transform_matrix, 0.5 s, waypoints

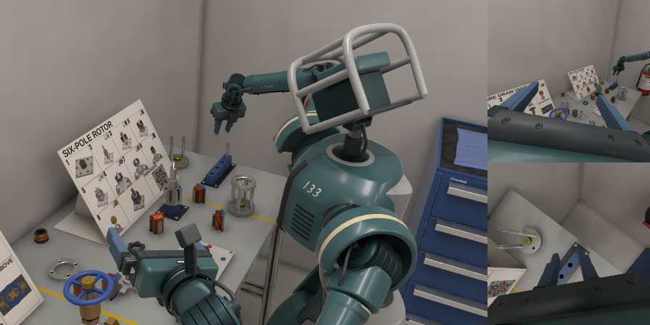R 207 -717 150, 12 -34 -93, -93 -36 1, 34. L 443 272 446, 36 -93 -7, -90 -33 -27, 110. Base. Camera 435 917 948, -17 -86 -49, -99 14 9
right matrix: 0.336 -0.934 0.123 0.207 -0.869 -0.358 -0.341 -0.717 0.363 0.007 -0.932 0.150; gripper: 0.034
left matrix: -0.231 -0.905 0.357 0.443 -0.160 -0.327 -0.931 0.272 0.960 -0.273 -0.069 0.446; gripper: 0.110
base: 0.000 0.000 0.000

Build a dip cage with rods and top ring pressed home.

right matrix: 0.255 -0.963 0.089 0.179 -0.898 -0.270 -0.348 -0.710 0.359 0.009 -0.933 0.133
left matrix: -0.231 -0.905 0.357 0.443 -0.160 -0.327 -0.931 0.272 0.960 -0.273 -0.070 0.446
